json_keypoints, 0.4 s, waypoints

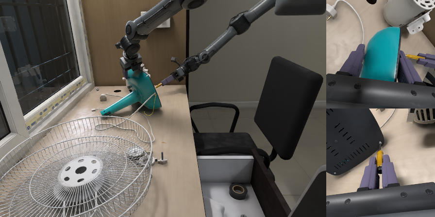R 620 137 69, 51 76 -40, 65 -65 -40, 12. L 692 328 166, 43 -48 -76, -48 -84 27, 60. Base. Camera -49 1216 461, 49 -78 -40, -85 -52 -3
{"right": {"points": [559.0, 45.3, 117.2, 609.4, 147.1, 75.2, 630.5, 126.3, 62.5]}, "left": {"points": [641.0, 385.6, 257.0, 673.4, 293.8, 176.2, 711.6, 361.2, 154.9]}, "base": [0.0, 0.0, 0.000]}

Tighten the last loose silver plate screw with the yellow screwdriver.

{"right": {"points": [558.0, 45.7, 114.8, 618.7, 142.3, 76.3, 617.9, 133.5, 58.3]}, "left": {"points": [638.1, 383.6, 246.5, 675.6, 303.8, 162.2, 696.9, 339.9, 149.0]}, "base": [-0.2, 0.3, 0.000]}
